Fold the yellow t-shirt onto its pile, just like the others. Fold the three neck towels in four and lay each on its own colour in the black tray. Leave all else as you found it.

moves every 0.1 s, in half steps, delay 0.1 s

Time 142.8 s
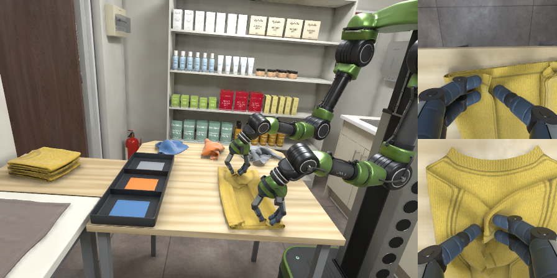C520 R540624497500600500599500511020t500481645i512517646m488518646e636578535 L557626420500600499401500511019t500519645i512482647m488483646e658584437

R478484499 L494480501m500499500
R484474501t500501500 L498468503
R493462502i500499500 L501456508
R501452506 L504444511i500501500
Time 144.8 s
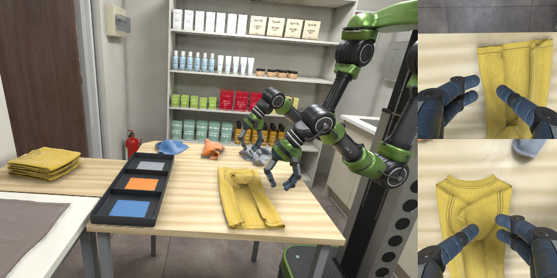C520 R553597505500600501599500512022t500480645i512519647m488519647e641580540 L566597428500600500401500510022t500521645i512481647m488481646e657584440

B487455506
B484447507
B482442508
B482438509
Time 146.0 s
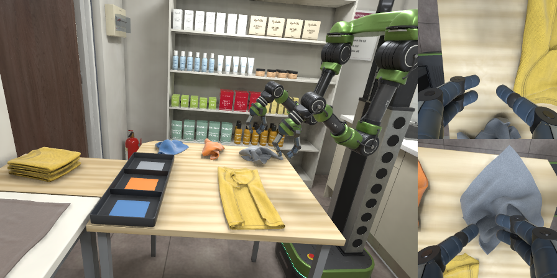C520 R570597569500600500598500518022t500480645i512519647m488519647e655580606 L589596492500600499400500503022t500521645i512481647m488481646e678584508

B493478503
B497489501
B499495502
B500494508
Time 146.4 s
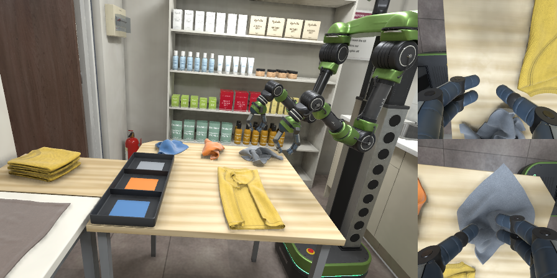C520 R572597576500600500598500519022t500480645i512519647m488519647e657580617 L591596500500600499400500503022t500521645i512481647m488481646e681584518

B500488516
B501480524
B501473531
B501467538
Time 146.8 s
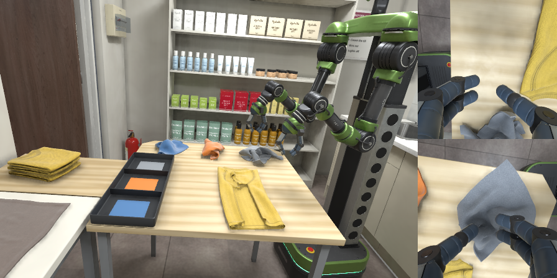C520 R572597573500600501597500524022t500480645i512519647m488519647e655580619 L595597498500600500400500497022t500521645i512481647m488481646e683584522

B501461546
B502456553
B503452559
B503447564
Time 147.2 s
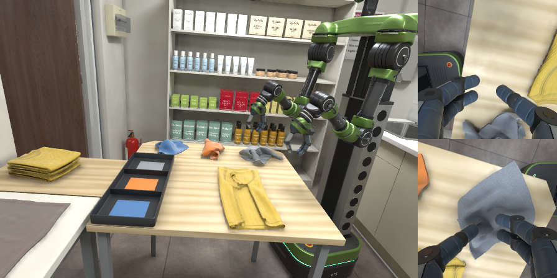C520 R571597571500600500593500538022t500480645i512519647m488519647e647580627 L604597500500600500401500483022t500521645i512481647m488481646e688584535

B504442569
B504438574
B505436578
B505433581
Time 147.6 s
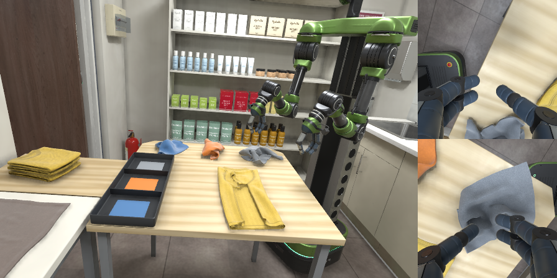C520 R570597567500600500583500556022t500480645i512519647m488519647e634580638 L618597505500600500407500463022t500521645i512481647m488481646e692584555

B505431583
B505430584
B506429585
B506429586
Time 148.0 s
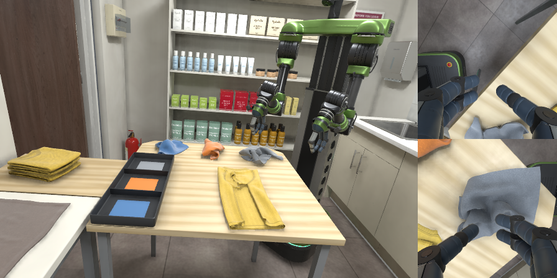C520 R571597563500600500567500575022t500480645i512519647m488519647e616580646 L632597513500600500419500442022t500521645i512481647m488481646e692584580

B505429585
B505430583
B505432581
B505435579
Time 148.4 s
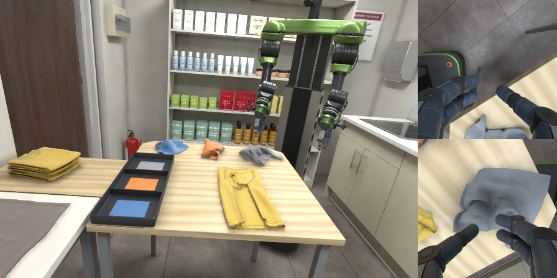C520 R572597558500600500546500589022t500480645i512519647m488519647e595580650 L643597526500600500436500423022t500521645i512481647m488481646e686584605

B504438575
B504441571
B504445566
B503450560
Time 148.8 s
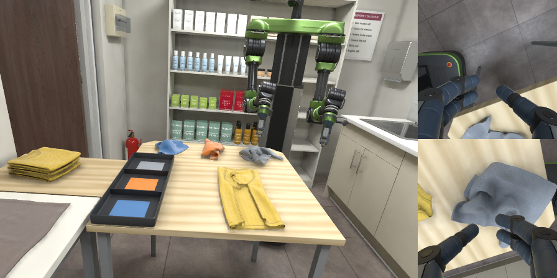C520 R574597555500600500526500597022t500480645i512519647m488519647e576580649 L651597538500600500454500411022t500521645i512481647m488481646e675584625

B502455554
B502461548
B501466541
B501472533
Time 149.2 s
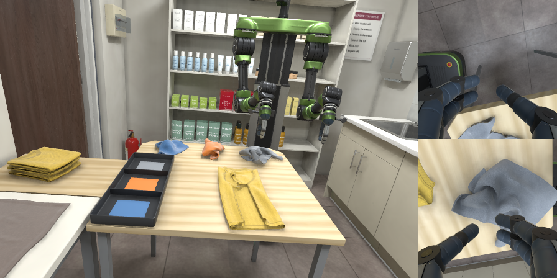C520 R576597552500600500510500599022t500480645i512519647m488519647e563580646 L655597548501600500468500405022t500521645i512481647m488481646e664584638

B501478526
B500485518
B500492510
B500496504
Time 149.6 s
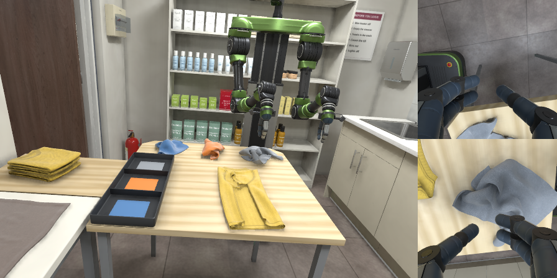C520 R577597551500600500504500600022t500480645i512519647m488519647e557580643 L655597552501600500475500403022t500521645i512481647m488481646e658584644

B501491502
B503481503
B505469505
B506459507
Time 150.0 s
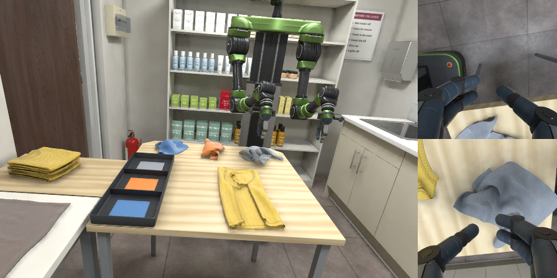C520 R575597551499600500502500600022t500480645i512519647m488519647e553580643 L653597553500600500476500403022t500521645i512481647m488481646e654584645

B507450509
B508443510
B509437511
B510434512
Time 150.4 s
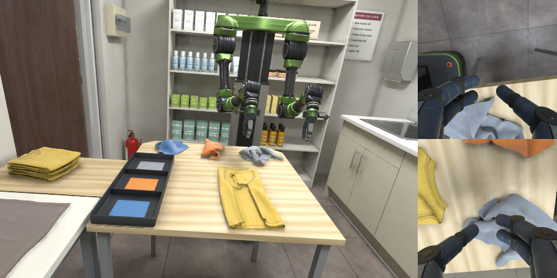C520 R555597550500600500500500600022t500480645i512519647m488519647e533580641 L633597554501600500478500402022t500521645i512481647m488481646e635584646

B510433513
B510433512
B510435512
B509439511
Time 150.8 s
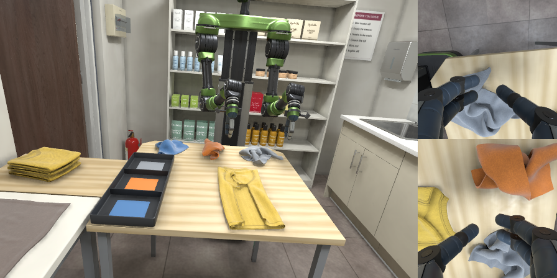C520 R531597547500600500496500600022t500480645i512519647m488519647e507580638 L609597554501600500482500402022t500521645i512481647m488481646e607584646

B508445510
B507452508
B506461507
B504471505
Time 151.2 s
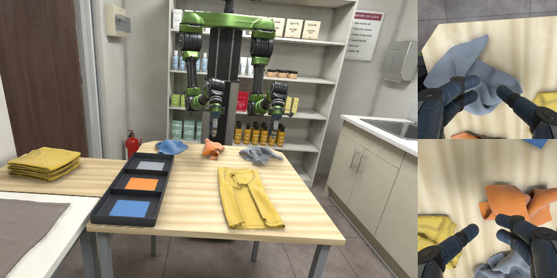C520 R512597545500600500494500600022t500480645i512519647m488519647e484580634 L589597553501600500485500401022t500521645i512481647m488481646e585584645

B502483503
B501493501
hold
hold
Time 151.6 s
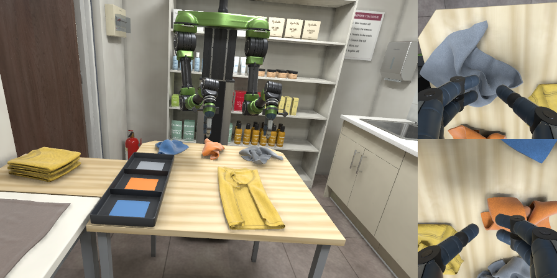C520 R506597544500600500493500600022t500480645i512519647m488519647e476580633 L584597553501600500486500401022t500521645i512481647m488481646e576584645

hold
hold
hold
hold
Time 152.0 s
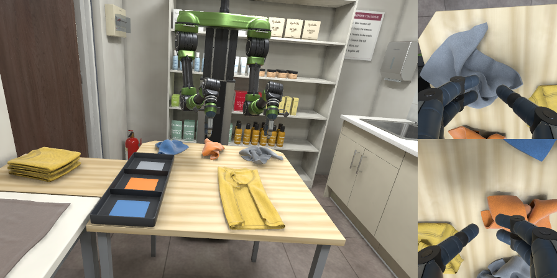C520 R507597544500600500493500600022t500480645i512519647m488519647e476580633 L585597553500600500486500401022t500521645i512481647m488481646e577584645

hold
hold
hold
B505500500
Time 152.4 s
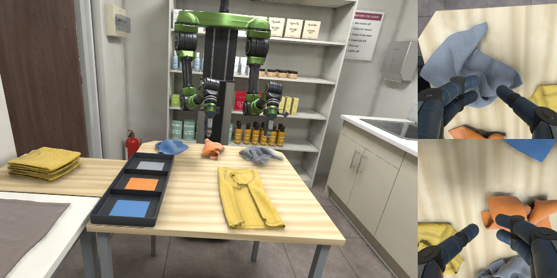C520 R507597544500600500493500600022t500480645i512519647m488519647e476580633 L585597553500600500486500401022t500521645i512481647m488481646e576584645

B513500501
B522501501
B529501501
B537501502
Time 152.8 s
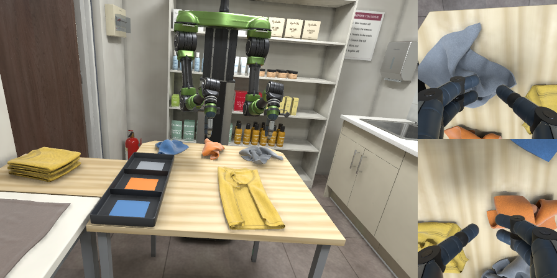C520 R507597538500600500493500600022t500480645i512519647m488519647e476580628 L585596548501600500486500401022t500521645i512481647m488481646e577584640

B544501502
B549501502
B553501503
B557502503
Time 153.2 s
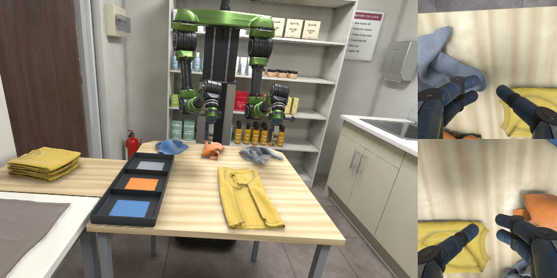C520 R508597518500600500492500600022t500480645i512519647m488519647e476580610 L586597528500600500486500401022t500521645i512481647m488481646e577584623

B559502503
B559502503
B559501503
B557501503
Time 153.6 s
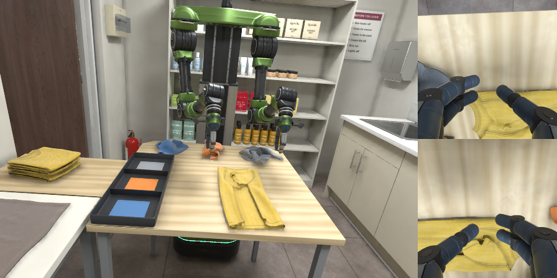C520 R510597493500600500491500600022t500480645i512519647m488519647e477580585 L588597504501600500487500401022t500521645i512481647m488481646e578584599

B554501503
B550502502
B545501502
B538501502
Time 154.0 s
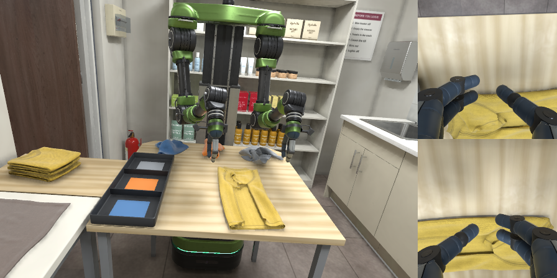C520 R511597471500600500490500600022t500480645i512519647m488519647e478580562 L589597482501600500488500401022t500521645i512481647m488481646e578584576

B530501502
B522501501
B514500501
hold
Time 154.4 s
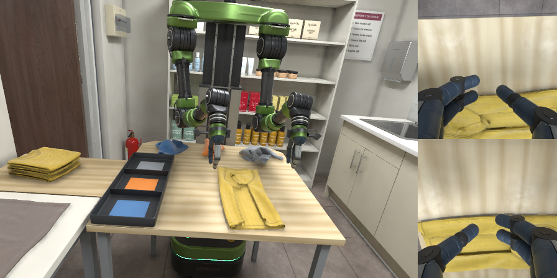C520 R513597459500600500490500599022t500480645i512519647m488519647e479580548 L590597470500600500488500401022t500521645i512481647m488481646e579584563

hold
hold
R509508479t500499500i500501500m500501500 L485508473500504500500t500501500i500499500m500499500 B500500500
R518522453 L473520444500508500500
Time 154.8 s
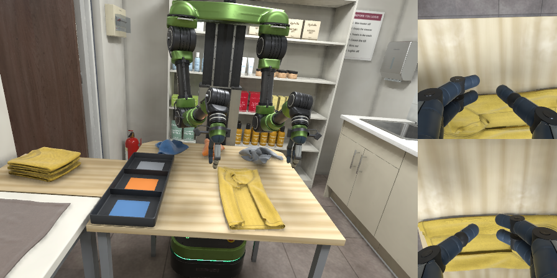C520 R513597459500600500490500599022t500480645i512519647m488519647e479580547 L590596471501600500489500401022t500521645i512481647m488481646e579584562

R526528434500502500500 L460530421500512500500
R531530428 L455532415500514500500i500499500
R531528428 L453530416500514500500
R529528429498502499500 L455526417499514502500
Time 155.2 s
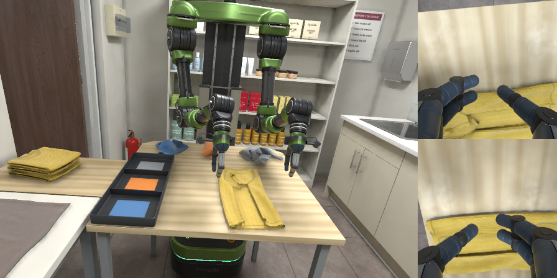C520 R517601449499600501490499600023t500479646i512520647m488520647e481577541 L584601458501600501483501402024t500521645i512480647m488480646e579582555

R529528429 L455526417497514500500
R529528426 L453528416497516500500
R530530425 L452530415497516500500
R530530425498502499500 L450530414499514502500
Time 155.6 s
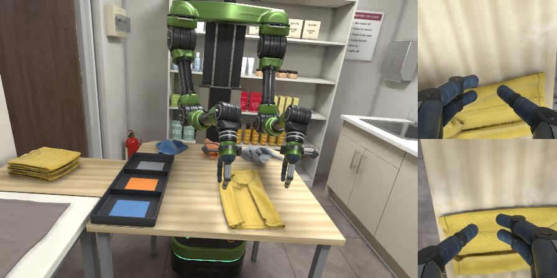C520 R521606437500600501491499600023t500479646i512520647m488520647e485573532 L578606445501600500475501403024t500521645i512480647m488480646e578580545

R532530426 L449530413499514502500
R531530428 L452530415499514502500
R525532438 L461532429
R519534452 L476532446
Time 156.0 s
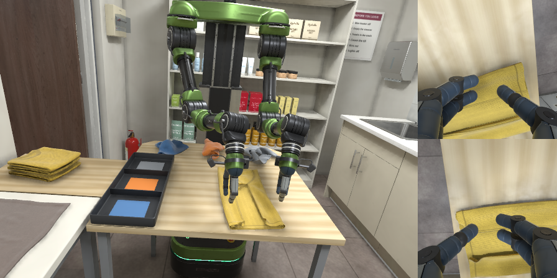C520 R526611425500600501492499600024t500479646i512520647m488520647e489566522 L570611431500600501467501406024t500521645i512480647m488480646e577575534

R514534465 L485534461
R512532471 L491534465
R511532473 L493534467
R508532473 L494532468498500499500
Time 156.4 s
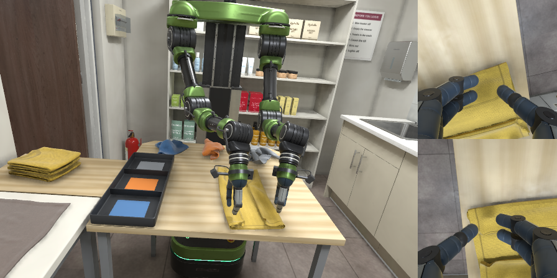C520 R529617419500600500492500600024t500479646i512520647m488520647e492560516 L568617424500600501466500406024t500521645i512480647m488480646e576572527

R506524479 L494524478
L497514488
hold
hold
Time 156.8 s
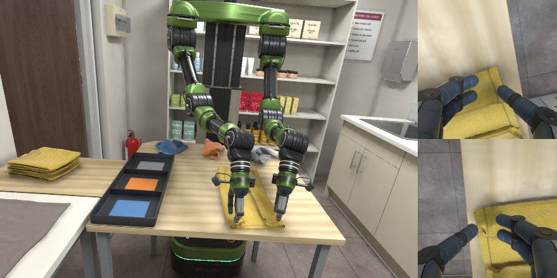C520 R530621415500600500492500600024t500479646i512520647m488520647e494556512 L567621420500600500466500406024t500521645i512480647m488480646e575569524

hold
hold
hold
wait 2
R499498502 L500498500
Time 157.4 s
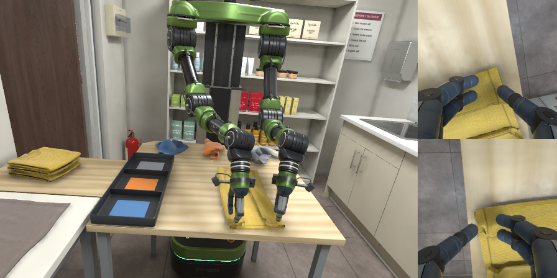C520 R530621415500600500492500600024t500479646i512520647m488520647e494556512 L567621420500600500466500406024t500521645i512480647m488480646e575569524

hold
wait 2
R497506498504500501500 L497508500504500501500
R495514496509502502500 L495518496510500500500
R496522495514502501500 L495526494513500500500
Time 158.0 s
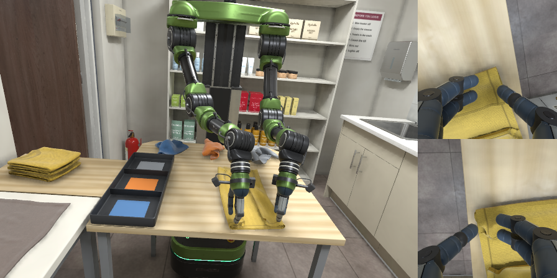C520 R530621415500600501492499600024t500479646i512520647m488520647e494556512 L567621420500600501466501406024t500521645i512480647m488480646e575569523

R495524496514502501500 L493528492516500499500
R496520499 L495526496
R496516505 L496520499
R498514506 L499516502
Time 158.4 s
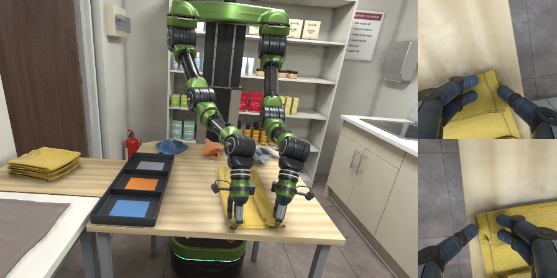C520 R530625414499600508493492599024t500479646i512520647m488520647e496548506 L566626419500600509466508406024t500521645i512480647m488480646e575565518

R500514507 L498514503
hold
hold
hold
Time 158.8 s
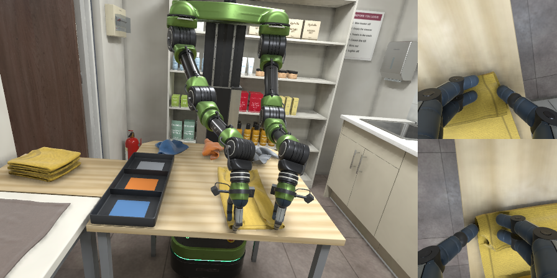C520 R530627414499600508493492599023t500479646i512520647m488520647e496547505 L566628419500600509466508406024t500521645i512480647m488480646e575565517

hold
R498498503
hold
Rt500504500i500495500m500495500 Lt500497501i500504500m500504500
R498500506t500505500i500494500m500494500 L502502507t500496500i500505500
R498500509t500505500m500494500 L503502510t500496500i500505500m500505500
R499500512t500505500i500494500m500494500 L505504514t500495500i500505500m500505500
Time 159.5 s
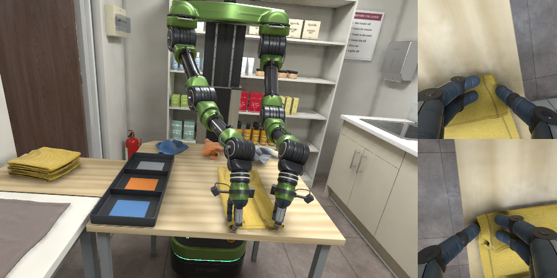C520 R530628414499600508493492599018t500482646i512517647m488517647e496547505 L566628419500600509466508406019t500518645i512483647m488482646e575565517

R497500513t500505500i500494500m500494500 L503502512i500505500m500505500
R497500513t500505500i500494500m500494500 L505502514t500496500i500505500m500505500
Rt500505500i500494499m500493499 L505502514t500496500i500505500m500505500
R498500509t500505500i500494500m500494500 Lt500495500i500505500m500505500
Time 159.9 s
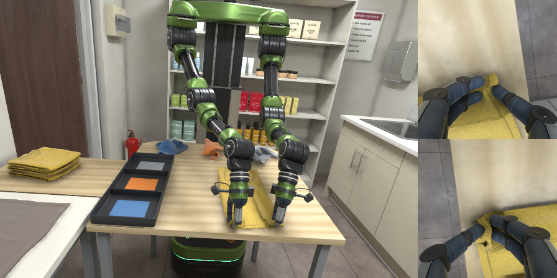C520 R530628416499600508493492599006t500487646i512510647m488511647e496549506 L567628420500600509466508406009t500514645i512489647m488487646e575566519

Rt500506500i500494500m500494500 Lt500495500i500505500m500504500
Rt500506499i500494499m500493499 Lt500495500i500505500m500504500
Rt500503499i500495499m500495499 Lt500494500i500505500m500505500
Rt500507497i500494497m500494497 Lt500496500i500506500m500505500
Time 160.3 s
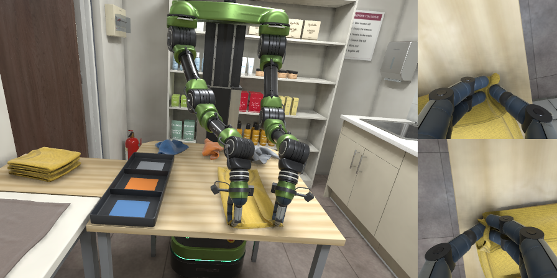C520 R530627417499600508493492599000t500490647i512507648m488507648e495550507 L567628421500600508466508406001t500511646i512493647m488492647e575566519

Rt500510495i500492496m500492496 Lt500499499m500505500
Li500505499m500506500
Rt500512495i500491496m500491496 Lt500494498i500505498m500503499
Rt500518491i500485493m500486493 Lt500485494i500510495m500508495
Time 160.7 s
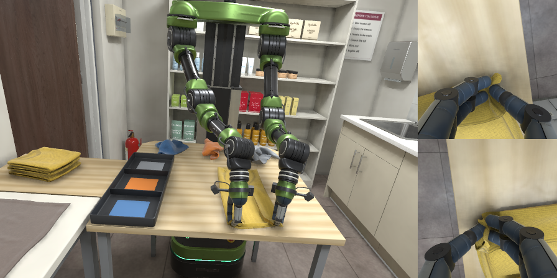C520 R530627417499600508493492599000t500491646i512506647m488506647e495550507 L567628421500600509466508406000t500511646i512497648m488495648e575566519

R499500502t500526485i500479489m500480489 L499504502t500477489i500516492m500514492
R498498503t500527484i500478489m500479489 L498502503t500472484i500521488m500519489
R498496503
R498492506 L498496506
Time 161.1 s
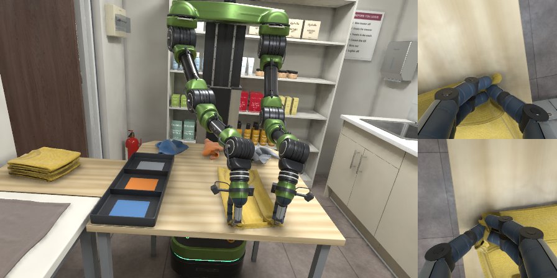C520 R530627417499600508493492599000t500492646i512505647m488505646e495550507 L567628421500600509466508406000t500507646i512497647m488495646e575566519

R498486509 L498490509
R499480512 L499484512
R499476512 L497478513t500475485
R498474519 L498472519497500500500
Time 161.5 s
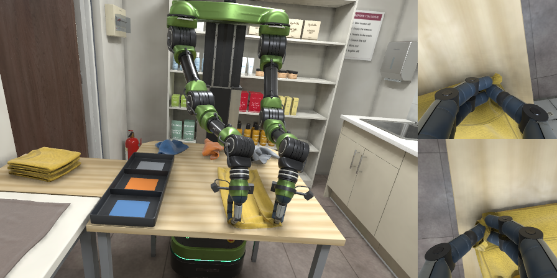C520 R530626417499600508493492599000t500492645i512505647m488504646e495552509 L567627422500600509466508406000t500507645i512498647m488495647e575567520

R496470528497500500500 L499466527494500501500
R496464535494500501500 L498464532493500500500
R495462539493500500500 L498462536493500500500
R495460539493500500500 L498462536493500500500
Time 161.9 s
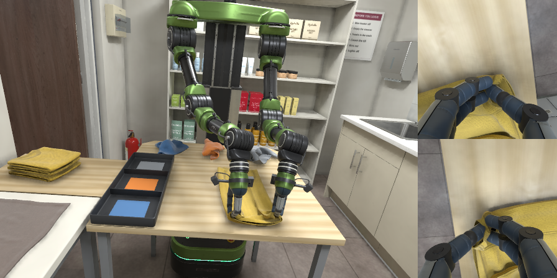C520 R529621421499600506493494600000t500492645i512505647m488504646e493557513 L567622425500600506466506406000t500506645i512498647m488495646e575570525

R494460538493500500500 L498464536493500500500
R495462536492500501500 L496464535493500500500
R496464535492500501500 L496466532493500500500
R496472528 L496472525
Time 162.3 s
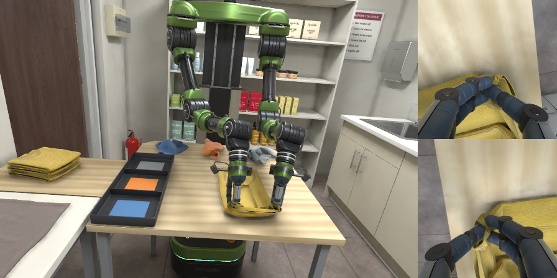C520 R529615426499600502493498600000t500492645i512505647m488504646e491564521 L567616431500600502466502406000t500506645i512498647m488495646e575574531

hold
hold
hold
hold
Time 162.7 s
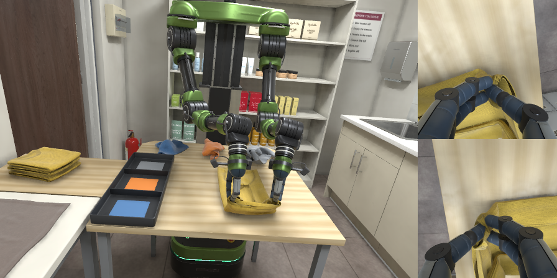C520 R528613429499600500493500600000t500492645i512505647m488504646e490567524 L566614433500600500466500406000t500506645i512498647m488495646e575575534

hold
hold
hold
hold
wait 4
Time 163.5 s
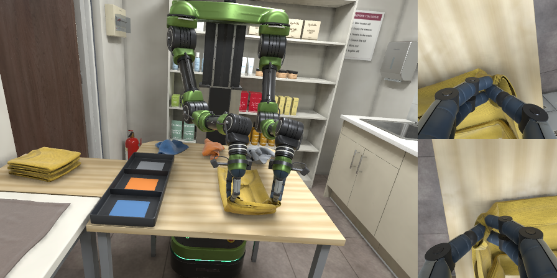C520 R528613429499600500493500600000t500492645i512505647m488504646e490567524 L566614433500600500466500406000t500506645i512498647m488495646e575575534

hold
R498484516 L498484516
R494470531 L496472532
R491458544 L496460545
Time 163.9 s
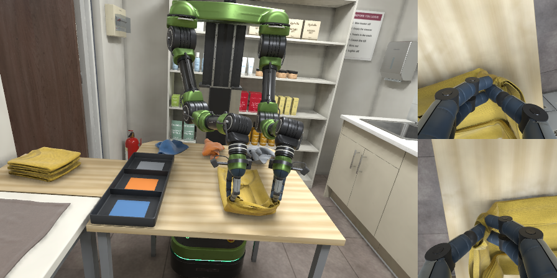C520 R528612430499600500493500600000t500492645i512505647m488504646e490567525 L566613433500600500466500406000t500506645i512498647m488495646e575575534

R489452550 L494456551
R489450550 L495454549
R493448548 L495456546
R495450546 L496456545
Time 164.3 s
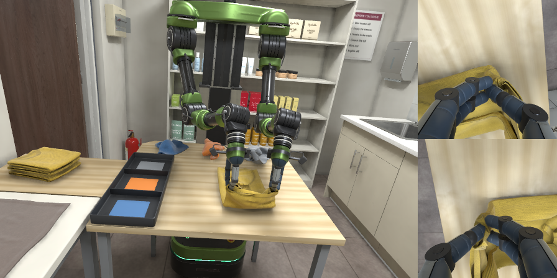C520 R527605437499600499493501600000t500492645i512505647m488504646e489570529 L566606441500600500466500406000t500506645i512498647m488495646e575578539

R496452548 L497456546
R495452552 L499454547
R494450554 L499454547
R494450554 L498456549
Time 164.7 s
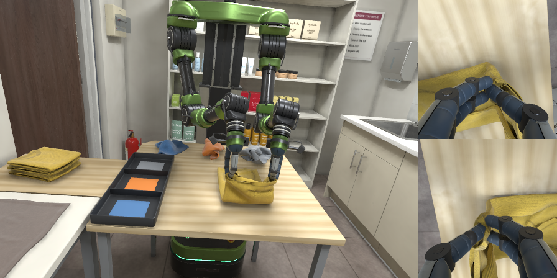C520 R526597444499600499493501600000t500492645i512505647m488504646e488573533 L565599447500600500466500406000t500506645i512498647m488495646e575579543

R493454552 L496458548
R493456552 L496462548
R494460551 L496462548
R497462550 L496462548
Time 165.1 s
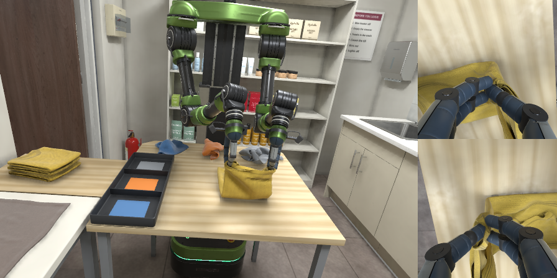C520 R525590452499600499493501600000t500492645i512505647m488504646e487574537 L565593455500600500466500406000t500506645i512498647m488495646e575580546

R498464549 L496462548
R498464549 L495464549
R496468548 L496468548
R498476536 L498476536
